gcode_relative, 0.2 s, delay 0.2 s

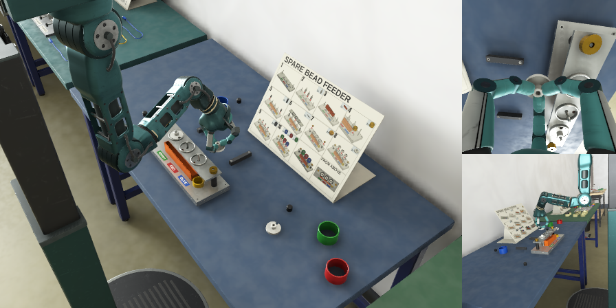R 399 52 96, 1 -1 -100, -92 40 -1, 11, tips 0 -16 136, 12 7 136, -10 6 136. Base. Camera -162 -868 1078, 40 61 -69, 82 -57 -1

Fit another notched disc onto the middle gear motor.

G91 G1 X-22.6 Y22.2 Z10.6 A0.0 B0.0 C7.1 S0.0
